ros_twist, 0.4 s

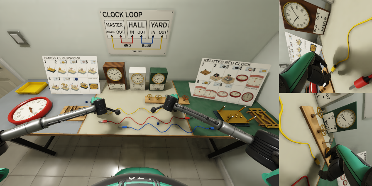R 494 -238 869, 3 -56 -83, 100 5 0, 29, tips 15 16 125, 15 76 125, 6 43 75, -9 40 66, -21 39 60. L 469 294 867, -3 60 -80, -100 -5 0, 12, tips 15 -28 124, 15 -66 126, 6 -44 74, -10 -40 66, -22 -39 60. Base. Head 0 42. Camera 104 0 1389, 71 0 -71, 0 -100 0

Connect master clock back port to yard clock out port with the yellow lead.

right_twist: {linear: {x: 0.000, y: 0.000, z: 0.000}, angular: {x: 0.00, y: 0.00, z: 0.00}}
right_gripper: {position: 0.017}
right_thumb: {thumb_x: 0.000, thumb_y: 0.001, thumb_z: 0.001}
right_index: {index_x: 0.000, index_y: -0.009, index_z: 0.000}
right_middle: {middle_x: 0.000, middle_y: 0.000, middle_z: 0.000}
right_ring: {ring_x: 0.000, ring_y: 0.000, ring_z: 0.000}
right_little: {little_x: 0.000, little_y: 0.000, little_z: 0.000}
left_twist: {linear: {x: 0.000, y: 0.000, z: 0.000}, angular: {x: 0.00, y: 0.00, z: 0.00}}
left_gripper: {position: 0.012}
left_thumb: {thumb_x: 0.000, thumb_y: 0.000, thumb_z: 0.000}
left_index: {index_x: 0.000, index_y: 0.000, index_z: 0.000}
left_middle: {middle_x: 0.000, middle_y: 0.000, middle_z: 0.000}
left_ring: {ring_x: 0.000, ring_y: 0.000, ring_z: 0.000}
left_little: {little_x: 0.000, little_y: 0.000, little_z: 0.000}
cmd_vel: {linear: {x: 0.000, y: 0.000}, angular: {z: 0.000}}
head: {pan: 0.00, tilt: 0.00}
